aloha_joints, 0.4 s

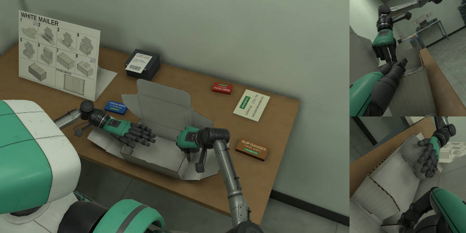R joints 43 40 -50 91 79 -60 -68, 507 -108 62, 31 1 -95, -5 100 0, 0, tips 15 40 124, 24 51 126, 7 52 124, -10 43 56, -22 42 51. L joints 30 35 -37 73 111 -69 -80, 448 105 20, -10 -49 -87, -15 87 -47, 28, tips 55 -105 73, 27 -143 97, 4 -153 102, -17 -146 96, -40 -123 85. Torso joints 345. Base. Camera -136 -429 1094, 56 33 -76, 44 -90 -6
[0.519, 0.607, -0.649, 1.276, 1.940, -1.212, -1.398, 0.29, 0.055, -0.105, 0.073, 0.027, -0.143, 0.097, 0.004, -0.153, 0.102, -0.017, -0.146, 0.096, -0.040, -0.123, 0.085, 0.750, 0.700, -0.876, 1.590, 1.382, -1.047, -1.189, 0.00, 0.015, 0.040, 0.124, 0.024, 0.051, 0.126, 0.007, 0.052, 0.124, -0.010, 0.043, 0.056, -0.022, 0.042, 0.051, 0.345, 0.000, 0.000, 0.000]

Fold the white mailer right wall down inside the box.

[0.519, 0.590, -0.653, 1.243, 1.931, -1.209, -1.430, 0.31, 0.055, -0.103, 0.077, 0.027, -0.143, 0.097, 0.004, -0.153, 0.102, -0.017, -0.146, 0.097, -0.040, -0.124, 0.084, 0.751, 0.694, -0.880, 1.576, 1.381, -1.050, -1.194, 0.00, 0.023, 0.080, 0.099, 0.018, 0.029, 0.114, 0.004, 0.036, 0.115, -0.011, 0.042, 0.056, -0.021, 0.041, 0.052, 0.344, 0.000, 0.000, 0.000]
